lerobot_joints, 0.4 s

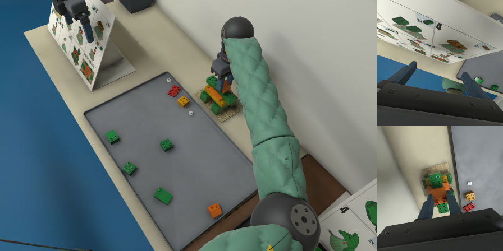R joints 76 15 -78 71 -105 93 -28, 920 37 899, -1 0 -100, -99 15 1, 30. L joints 67 73 -63 114 85 -97 40, 671 466 996, 0 0 -100, 0 -100 0, 110. Torso joints 665. Camera 383 -283 1594, 41 35 -84, 71 -70 5
{"right_j1.pos": 76.4, "right_j2.pos": 15.3, "right_j3.pos": -78.0, "right_j4.pos": 71.1, "right_j5.pos": -105.1, "right_j6.pos": 93.0, "right_j7.pos": -27.7, "right_grip.pos": 28, "left_j1.pos": 67.2, "left_j2.pos": 72.7, "left_j3.pos": -63.5, "left_j4.pos": 114.2, "left_j5.pos": 85.4, "left_j6.pos": -96.7, "left_j7.pos": 39.6, "left_grip.pos": 100, "t1.pos": 665.3}

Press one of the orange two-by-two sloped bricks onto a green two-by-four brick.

{"right_j1.pos": 76.0, "right_j2.pos": 15.1, "right_j3.pos": -78.3, "right_j4.pos": 70.3, "right_j5.pos": -105.6, "right_j6.pos": 92.2, "right_j7.pos": -28.1, "right_grip.pos": 0, "left_j1.pos": 67.2, "left_j2.pos": 72.7, "left_j3.pos": -63.5, "left_j4.pos": 114.2, "left_j5.pos": 85.4, "left_j6.pos": -96.7, "left_j7.pos": 39.6, "left_grip.pos": 100, "t1.pos": 665.4}
